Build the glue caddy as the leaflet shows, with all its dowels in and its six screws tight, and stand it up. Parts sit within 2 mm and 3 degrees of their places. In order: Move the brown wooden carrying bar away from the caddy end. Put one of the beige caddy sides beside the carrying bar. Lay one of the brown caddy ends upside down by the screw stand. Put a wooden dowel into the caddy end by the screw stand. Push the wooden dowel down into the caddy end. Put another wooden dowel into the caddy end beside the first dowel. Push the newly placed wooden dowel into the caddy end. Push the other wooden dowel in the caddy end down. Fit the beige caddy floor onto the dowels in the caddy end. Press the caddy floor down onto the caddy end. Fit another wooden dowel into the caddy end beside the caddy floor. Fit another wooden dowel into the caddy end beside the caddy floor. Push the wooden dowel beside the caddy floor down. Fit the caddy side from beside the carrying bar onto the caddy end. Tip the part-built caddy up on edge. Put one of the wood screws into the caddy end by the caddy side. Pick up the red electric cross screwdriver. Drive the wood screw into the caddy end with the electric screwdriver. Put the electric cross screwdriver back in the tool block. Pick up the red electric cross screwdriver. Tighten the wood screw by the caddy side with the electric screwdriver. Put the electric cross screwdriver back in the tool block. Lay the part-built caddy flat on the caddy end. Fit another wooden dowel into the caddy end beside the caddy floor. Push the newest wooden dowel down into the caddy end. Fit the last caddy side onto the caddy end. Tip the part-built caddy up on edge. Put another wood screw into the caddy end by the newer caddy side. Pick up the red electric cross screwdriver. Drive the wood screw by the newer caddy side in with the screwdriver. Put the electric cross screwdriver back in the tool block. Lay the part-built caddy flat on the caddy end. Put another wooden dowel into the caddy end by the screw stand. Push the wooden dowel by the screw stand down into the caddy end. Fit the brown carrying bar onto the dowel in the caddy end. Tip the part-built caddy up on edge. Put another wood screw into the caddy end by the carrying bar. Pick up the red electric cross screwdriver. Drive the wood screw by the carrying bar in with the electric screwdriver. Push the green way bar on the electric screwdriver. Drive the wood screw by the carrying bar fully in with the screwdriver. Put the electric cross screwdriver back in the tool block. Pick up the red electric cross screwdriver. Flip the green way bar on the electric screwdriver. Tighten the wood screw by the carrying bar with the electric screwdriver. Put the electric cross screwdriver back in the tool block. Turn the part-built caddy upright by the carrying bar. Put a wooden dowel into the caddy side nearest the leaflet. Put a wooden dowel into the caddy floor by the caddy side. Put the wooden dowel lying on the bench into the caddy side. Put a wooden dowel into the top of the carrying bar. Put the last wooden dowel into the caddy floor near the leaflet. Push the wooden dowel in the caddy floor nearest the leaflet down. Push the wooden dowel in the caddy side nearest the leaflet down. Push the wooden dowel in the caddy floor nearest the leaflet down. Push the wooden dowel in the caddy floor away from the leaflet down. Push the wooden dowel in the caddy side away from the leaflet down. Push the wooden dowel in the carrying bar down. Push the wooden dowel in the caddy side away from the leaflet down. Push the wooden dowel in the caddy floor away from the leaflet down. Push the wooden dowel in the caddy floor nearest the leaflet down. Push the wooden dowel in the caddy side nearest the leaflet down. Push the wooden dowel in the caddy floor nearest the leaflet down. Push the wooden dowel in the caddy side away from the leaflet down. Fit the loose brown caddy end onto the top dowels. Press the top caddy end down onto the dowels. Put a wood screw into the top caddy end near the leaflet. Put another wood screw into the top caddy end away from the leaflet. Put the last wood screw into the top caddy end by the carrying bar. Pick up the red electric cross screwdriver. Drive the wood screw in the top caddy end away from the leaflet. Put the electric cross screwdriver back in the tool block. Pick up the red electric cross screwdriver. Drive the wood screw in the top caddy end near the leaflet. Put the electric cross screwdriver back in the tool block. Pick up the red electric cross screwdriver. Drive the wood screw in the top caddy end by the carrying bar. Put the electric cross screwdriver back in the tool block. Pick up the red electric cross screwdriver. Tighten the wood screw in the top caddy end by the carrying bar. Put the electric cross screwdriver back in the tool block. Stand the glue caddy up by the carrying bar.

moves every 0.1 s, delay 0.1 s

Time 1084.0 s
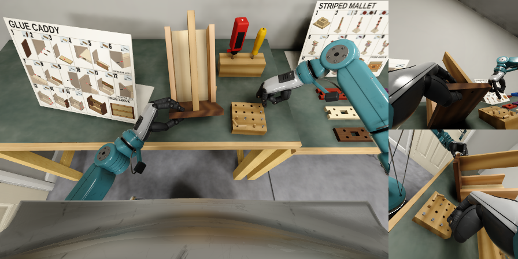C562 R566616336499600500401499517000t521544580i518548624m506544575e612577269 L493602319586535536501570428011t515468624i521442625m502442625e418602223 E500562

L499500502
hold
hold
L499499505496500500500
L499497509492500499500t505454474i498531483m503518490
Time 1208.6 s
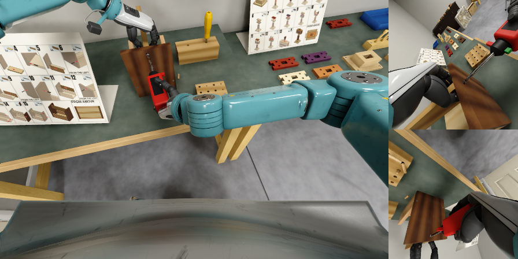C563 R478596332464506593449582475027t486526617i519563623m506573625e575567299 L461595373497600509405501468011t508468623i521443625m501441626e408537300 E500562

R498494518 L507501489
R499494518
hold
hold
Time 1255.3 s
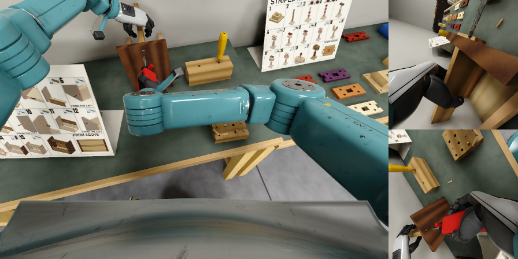C562 R471591337461508592525597502030t493521621i525562624m506572624e549569299 L450597401488587548403500475027t516475625i521433626m504433625e425545305 E500562

Lt500493498i500507498m500503499
Lt500498500i500501500m500501500
Lt500493498i500505499m500503499
Lt502481494i499513496m500507498
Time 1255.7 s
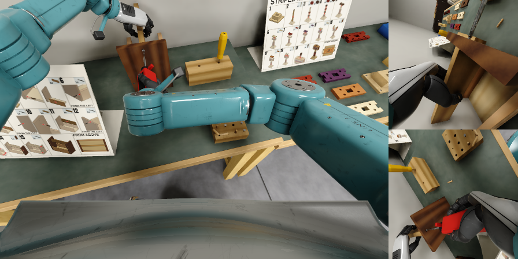C562 R471591337461508592525597502030t493521621i525562624m506572624e549569299 L450597401488587548403500475019t516470624i521436625m504436625e425545305 E500562

Lt504465484i499524490m501513495
Lt505460477i499529485m501515493
hold
Lt505460477i497530485m500516493
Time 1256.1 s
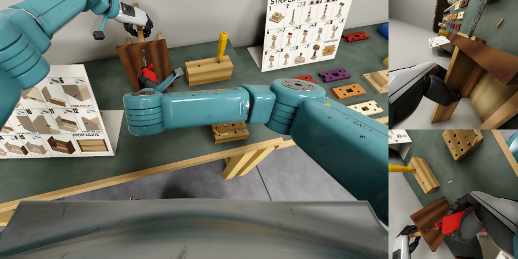C562 R471591337461508592525597502030t493521621i525562624m506572624e549569299 L450597401488587548403500475011t516465623i522439625m505438624e425545305 E500562

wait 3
Rt523547482i495479491
hold
hold
R500498507 L500503501
R500499506 L500504501
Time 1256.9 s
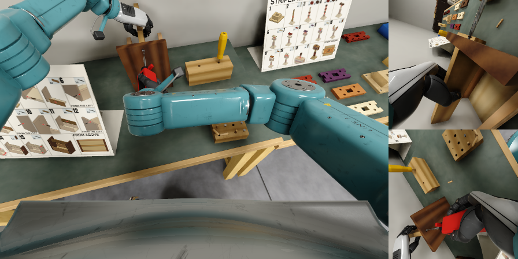C562 R471591337461508592525597502030t493522621i525562624m506572625e549569299 L450598401488587548403500475011t515465623i520439625m504438625e425545305 E500562

R500499505 L500506501
L500507501
L501508501
L502509502
L503509502
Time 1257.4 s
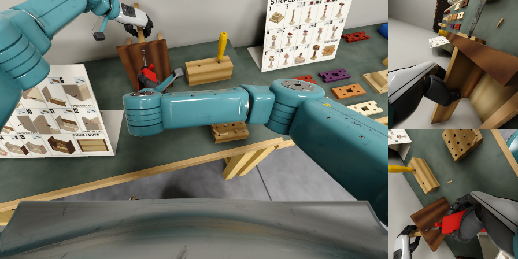C563 R476591336463508593525597502030t494522621i526562624m506572625e553570297 L456598400488587549403500476011t515465623i520439625m504438625e429546305 E500562

L504510502
L504510502
L504510502
hold
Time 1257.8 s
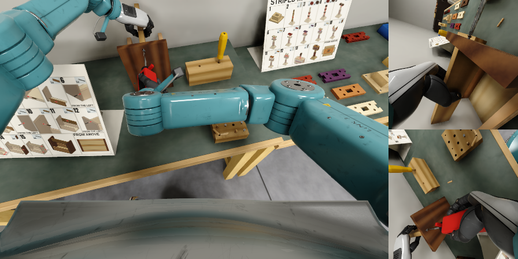C563 R476591336464508593525597502030t494522621i526562624m506572625e553570298 L457598400488587549403500476011t515466623i520441624m504440624e431546305 E500562

hold
hold
L505510502t507458475
L505511502
L506512502
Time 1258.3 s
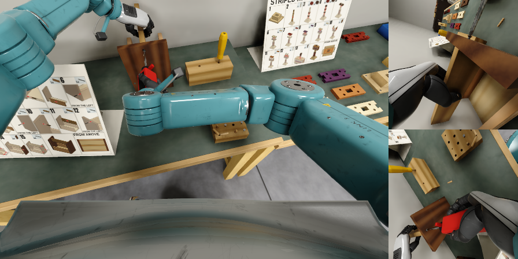C563 R476591336464508593525597502030t494522621i526562624m506572625e553570298 L457598401488587549403500476011t515467623i520441624m504440624e431546305 E500562

L506513502
L507513502
L507513502
L507513502
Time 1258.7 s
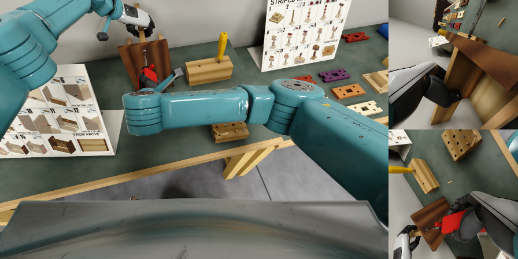C563 R476591337464508593525597502030t494522621i526562624m506572625e553570298 L458598401488586549403500476011t515469623i520443624m504442623e433546306 E500562

hold
L506513502
hold
hold
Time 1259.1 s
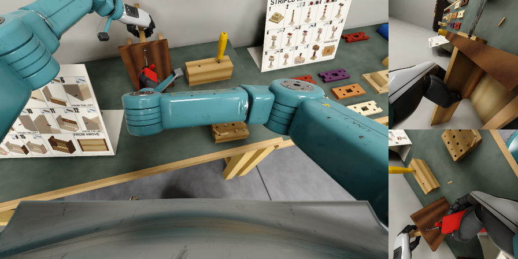C562 R476591337464508593525597502031t494522621i526562624m506572625e553570298 L458598401488586549403500476011t515470624i520444623m504443623e433546306 E500562

R500499510
R500498514
R501497519
R500497522t524547481
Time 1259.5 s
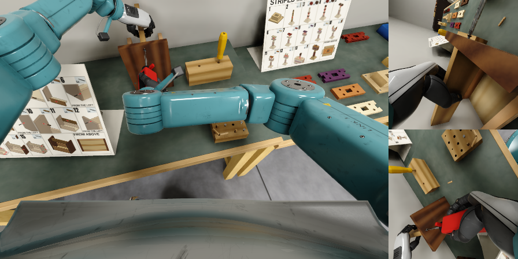C562 R476591337464508593525597502030t494521621i526562624m506572625e553569298 L458598401487586549403500475011t514470624i520444623m504443623e434546306 E500562

R500497522
hold
hold
hold
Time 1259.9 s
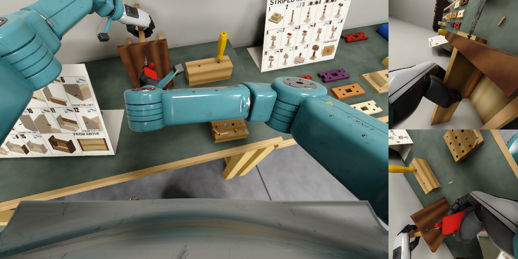C562 R476591338463509592527596501029t492522620i526561624m506572625e553569299 L458598402487586549403500475011t514470624i520444623m504443623e434546307 E500562

R498498519 L505511502
R498499516 L504509502
R498500513 L503507502
R499501511 L502505502
R499501509 L501504501
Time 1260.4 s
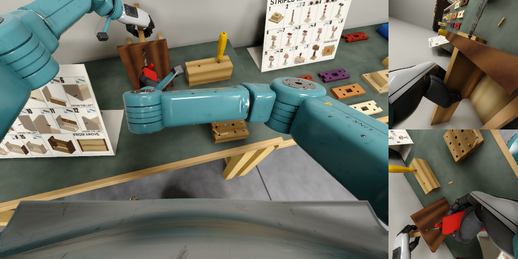C562 R476591337463508593527596502029t492522620i526561624m506572625e553569298 L458598401488587548403500476011t514470624i520444623m504443623e433546306 E500562

R499500508 L500503501
R499499507 L499502501
R499499506 L499501501
hold
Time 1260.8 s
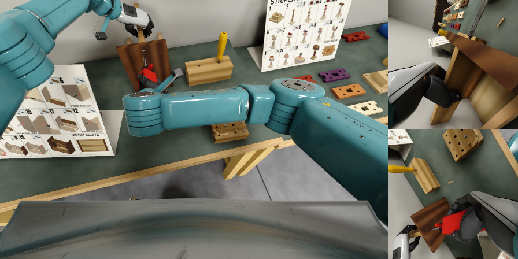C562 R471591337462508592526597503029t492522620i526561624m506572625e549569299 L451598401487587548403500475011t514469623i520443624m504442623e427546305 E500562

hold
L500501501
hold
Lt504465485i500520491m500509496
Lt501487497i500507498m500503499
Lt500501500i501500500m500499500
Li501499500
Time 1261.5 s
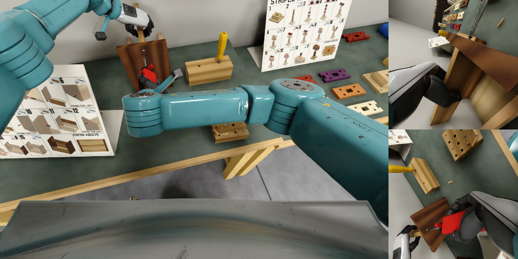C562 R471591337462507592526597503030t492522620i526561624m506572625e548569299 L452598401488587548403500475013t514470624i519442624m504441624e426546305 E500562

Lt500501499i500499499m500498499
Lt500501500i500498500m500498500
Lt500505499i501494500m500494500
L500501501t501506500i501489501m500492501
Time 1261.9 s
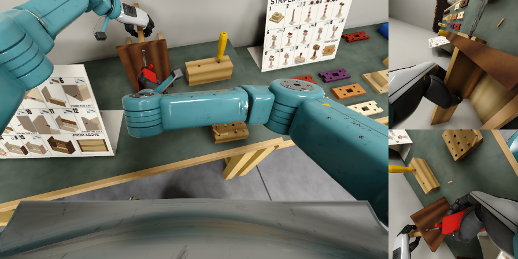C562 R471591337462507592526597503030t492522620i526561624m506572625e548569299 L451598401488587548403500475020t514473624i520439624m504438624e426546305 E500562

Lt501504500i501492501m500493501
Lt501501501m500496501
Lt500503501i500496501m500495501
Rt525546482 L500498501t500507501i500492501m500491501
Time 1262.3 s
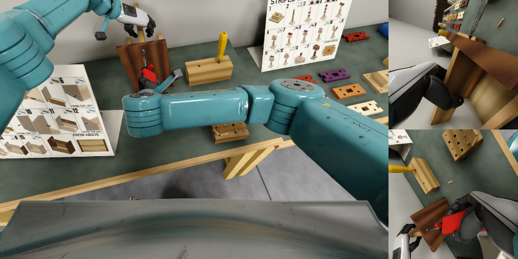C562 R471591337462507592526597503030t493522620i526561624m506572625e548569299 L451598401488587548403500475032t515478624i521430625m504430625e426546305 E500562

L500495501i500492500
L500491499499500501500
L501487496497500502500e490486500
L503481493495499503500e491480500
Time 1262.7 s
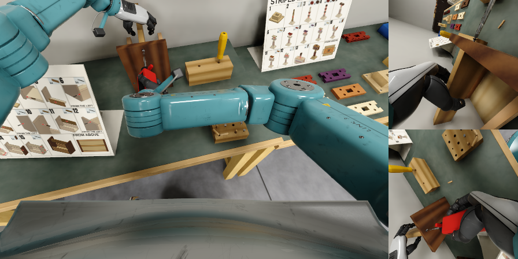C562 R471591337462507592526597503030t492522620i526561624m506572625e548570299 L452594400486587547403498475046t515484625i521422625m504423626e424543305 E500562

L504476491493498503500i500501500
L505474489493498503500
L506478487492499504500t500495500i500503500m500503500
L506484482491499505500t500494500i500505500m500505500
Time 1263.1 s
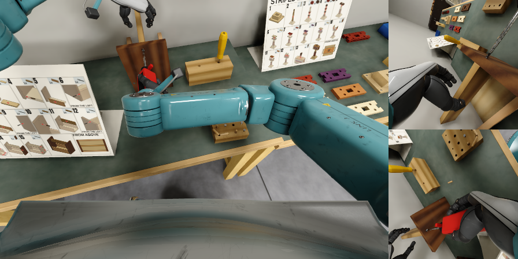C562 R471591337462507592526597503030t492522620i526561624m506572625e548569299 L454583394481591537404490473045t515483625i521423625m504423626e422533305 E500562

L507489477490498505500t500492500i500507500m500508500
L506493475490498505500
L506494475490498506500t500493500i500506500m500507500
L507494474490498506500t500493500i500510500m500506500
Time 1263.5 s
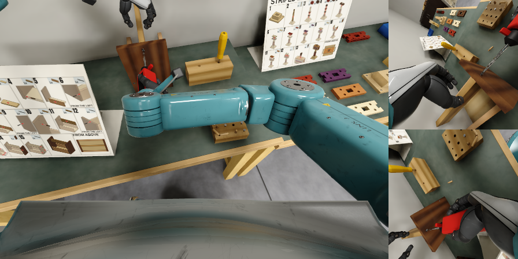C562 R471591337462507592526597503030t492522620i526561624m506572625e548569299 L456580385474593525406481473031t515476625i521430625m504431626e419528304 E500562

L507494473490498505500i500505500m500506500e497484497
L508495474490498505500t500495500i500506500m500506500
Rt524546482 L509496475490498505500t500495500i500505500m500506500
L513499477491498504500t500495500i500505500m500506500
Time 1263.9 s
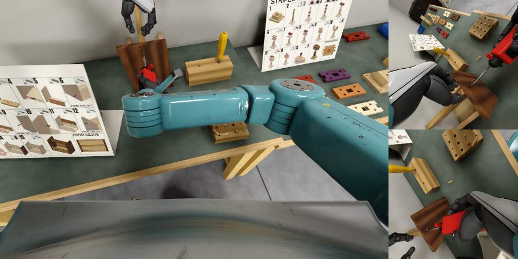C562 R471591337462507592526597503030t492522620i526561624m506572625e548569299 L460577371464593509409468474014t515468625i521439626m504439626e418521303 E500562

L516502479492498504500t500494500i500506500m500506500
L517502480493499504500t500494500i500506500m500506500
L517502480494499503500t500494500i500506500m500506500
L518502480494499503500t500494499i500506499m500505499
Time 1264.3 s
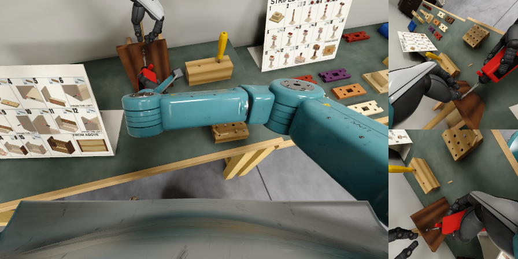C562 R471591337462507592525597503030t492522620i526561624m506572625e548569299 L466577362460592500411461475002t515462625i521445626m504446626e420520303 E500562

L518503479493499503500t501487496i500509497m501505498e510494501
L517502478493499503500t503472487i498519491m501510495e509494501
L514502479494498503500t506460475i497528484m501514492e506495500
L508505484496499502500t507458471i496530481m501514491e502498500
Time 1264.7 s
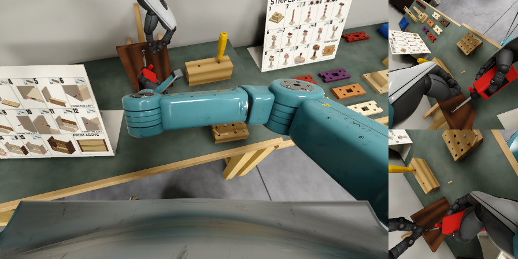C563 R475591336463507593526597502030t492522620i526561624m506572625e553570297 L478578350455589491414454478000t514454623i522450625m504452624e428517303 E500562

L502507490498500501500i495529482
L498509495t508463474
L496508499t508464475i496527483
Lt508467479i497524486m502512494
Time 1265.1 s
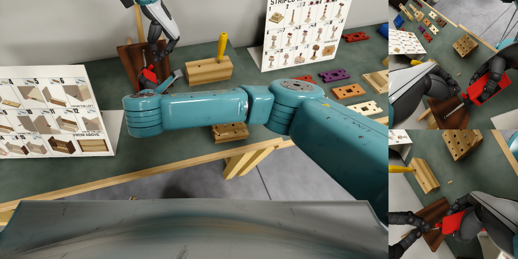C563 R476592336463507593526597502030t492522620i526561624m506572625e553570297 L479581347454588489414453479000t513451622i522452624m504452624e427518303 E500562

Lt507468480m502511494
Lt507471483i497521488m502510495
Lt506478489i498517492m502507496
Lt506481491i498514493m503506497
Lt505482491i498514493
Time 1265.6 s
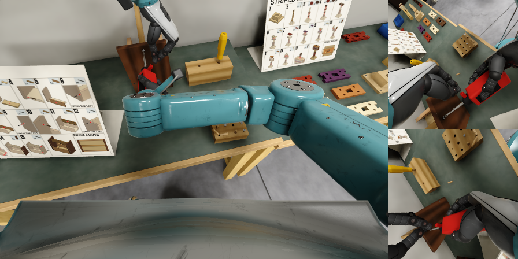C563 R476592336463507593526597502030t492522620i526561624m506572625e553570297 L478581347454588489414453479000t512451622i521452625m502452624e427518303 E500562

L500501502t505481491
Lt506473484i497520489m501510494
L500501502t506471483i496522488m500511494
Lt506468480i496523486m499512493
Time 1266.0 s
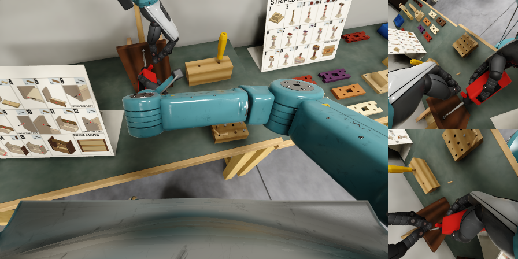C563 R476592336463507593526597502030t492522620i526561624m506572625e553570297 L478582347454588489414453479000t514451622i522452625m506451625e427518303 E500562

Lt506466478i496525485m498513492
Lt506471482i497521488m500511493
Lt506472483i497520489
Lt506475486i497518490m501509495
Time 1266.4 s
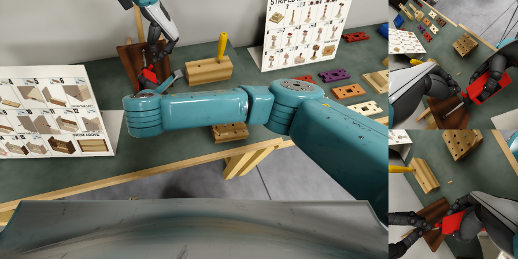C563 R476592336463507593526597502030t492522620i526561624m506572625e553570297 L478582348454588489414453479000t512450621i521454624m502452624e427518303 E500562

Lt506479489i498515492m503507496
Lt506480489
Lt506478489
Lt507470481i497522487m501512493
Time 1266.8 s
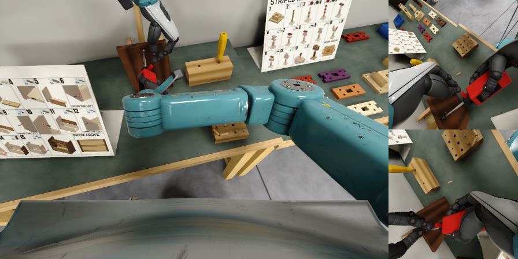C563 R476592336463507593526597502030t492522620i526561624m506572625e553570297 L478582348454588489414453479000t513450622i521453624m504451624e427518303 E500562

Lt507468479i497523486m501513493
Lt507470481i497522487
Lt507472482i497521488m501512493
Rt523546483 Lt506477487i498517491m502509495
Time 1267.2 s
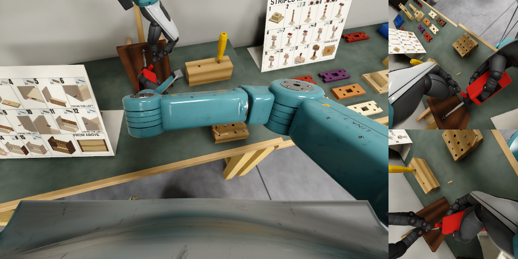C563 R476592336463507593526597502030t492522620i526561624m506572625e553570297 L478582348454588489414453479000t513449621i521454624m503451624e427518303 E500562

Lt506476486i498517490m502510495
Lt506475485i497519489
Lt506478488i498517491m502509495
Lt506473484i497519489m501511494
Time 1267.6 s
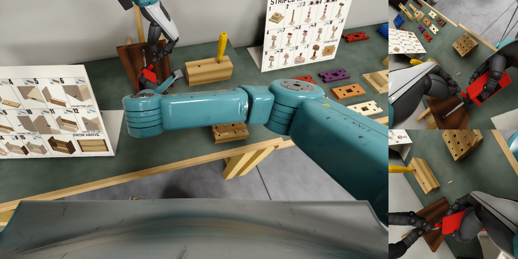C563 R476592336463507593525597502029t492522620i526561624m506572625e553570297 L478582348454588489414453479000t513449621i521454624m503451625e427518303 E500562

L499502502t506475485i497518490
L499504504t506477486i497517490m502510494
L498506504t506471482i497521488m500513493
L498506503t507466476i496524485m499515492
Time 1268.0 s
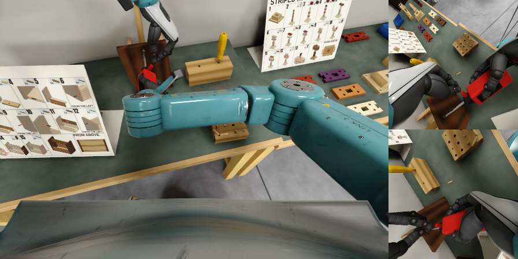C563 R476592336464507593525597502029t492522620i526561624m506572625e553570297 L478583348454588489414453479000t515449622i522454624m507450624e427519303 E500562

L497506501t507465475i496525484m499515491
L497505500t506475485i497518490m501511494
L498503500t506479488i498516491m502509495
hold
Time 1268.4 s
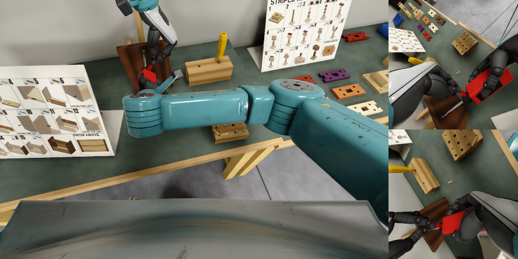C563 R476592336464507593525597502029t492522620i526561624m506572625e553570297 L477585348454588489414453479000t514448621i521454624m505451624e427520303 E500562

Lt506475484i497519489m500511494
Lt507469479i497522486m499514492
Lt507466477i497524485
Lt507465474i496524484m498515491
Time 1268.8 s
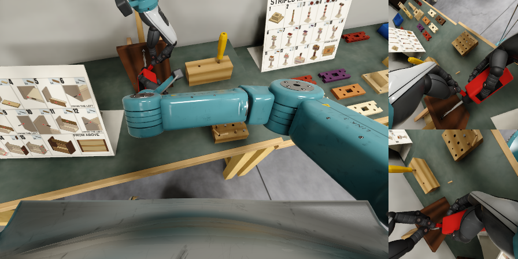C563 R476592336464507593525597502029t492522620i526561624m506572625e553570297 L477585348454588489414453479000t514448621i521455623m505450624e426520303 E500562

Lt507467477i497523486m500514492
Lt507470480i497521487m500513493
Lt507472481m501513493
Lt506474483i497520488m501512494
Lt506472482i497521488
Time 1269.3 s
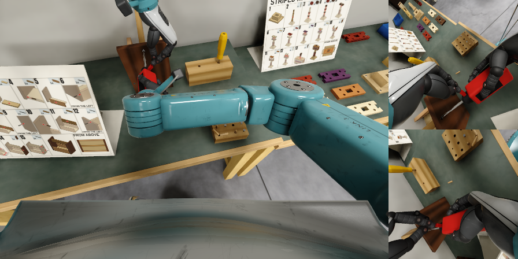C563 R476592336464507593525597502029t492522620i526561624m506572625e553570297 L477585348454588489414453479000t514447621i521454624m504450624e427520303 E500562

Lt506474483i497520488
L500501501t506476485i497518489m501511494
Lt506477486i497518490
Lt506476485
Lt506480488i498515492m503509495
Lt506481489i498515492m503508496
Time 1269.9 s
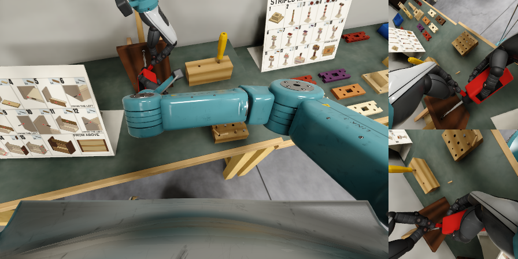C563 R476592336464507593525597502029t492522620i526561624m506572625e553570297 L477585348454588489414453479000t513446620i521455623m503451624e427520303 E500562

Lt506477486i497518490m502510494
Lt507472481i497522486m501513492
Lt506471480i497523485m500514492
Lt506470478i496524484m500514491
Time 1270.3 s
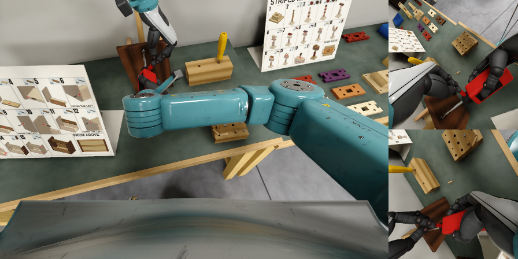C563 R476592336464507593525597502029t492522620i526561624m506572625e553570297 L477585348454588489414453479000t514445620i521456623m504451624e427520303 E500562

Lt507471480i497521487m501513492
hold
Lt507473481i497520488
Lt506475484i497518489m501512494
Lm501511493
